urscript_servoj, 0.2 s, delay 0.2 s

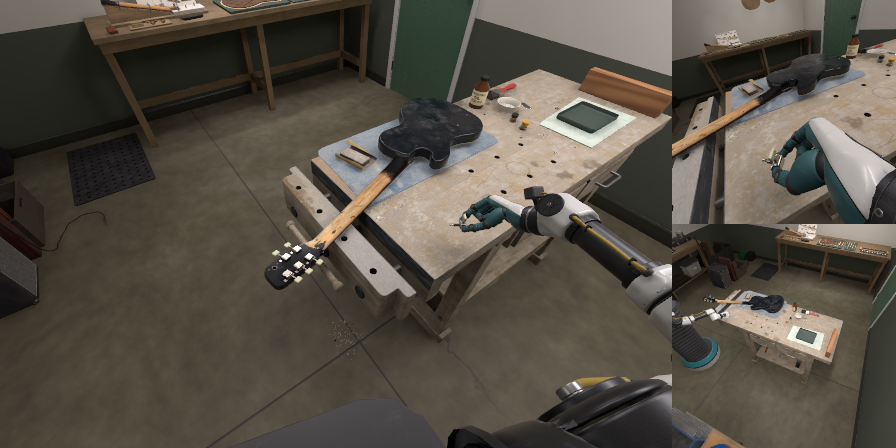R joints -6 65 84 102 -35 13, 461 -500 85, 27 65 -71, 91 -41 -2, 8, tips 15 31 124, 15 62 125, 7 45 64, -10 43 57, -22 42 51. Torso joints 461. Base. Head -18 48. Camera 64 -31 662, 64 -20 -74, -31 -95 0
servoj([-0.1074, 1.1416, 1.4644, 1.7870, -0.6171, 0.2308])
rq_move(235)
set_thumb([0.015, 0.031, 0.124])
set_index([0.015, 0.062, 0.125])
set_middle([0.007, 0.045, 0.064])
set_ring([-0.010, 0.043, 0.057])
set_little([-0.022, 0.042, 0.051])
set_torso([0.461])
set_base([0.000, 0.000, 0.0000])
set_head([-0.3117, 0.8363])

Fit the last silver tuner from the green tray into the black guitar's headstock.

servoj([-0.1157, 1.3634, 1.5255, 1.5611, -0.8882, 0.3551])
rq_move(255)
set_thumb([0.017, 0.048, 0.119])
set_index([0.018, 0.045, 0.120])
set_middle([0.007, 0.045, 0.063])
set_ring([-0.011, 0.043, 0.056])
set_little([-0.021, 0.041, 0.052])
